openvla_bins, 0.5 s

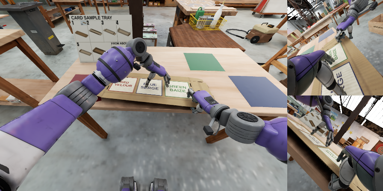R 230 36 484, -10 22 97, -20 -96 20, 27, tips 16 19 106, 16 77 107, 6 44 74, -10 40 66. L 74 -59 532, 0 66 76, -100 2 -2, 96, tips 17 11 123, 21 -106 124, 5 -104 126, -13 -107 122. Base. Camera 1274, 0 -62 -78

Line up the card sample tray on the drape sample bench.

128 128 128 128 128 128 78 128 127 128 128 128 128 128 128 128 128 128 128 161 154 105 84 144 153 255 127 128 128 128 128 128 128 128 128 128 128 128 128 128 128
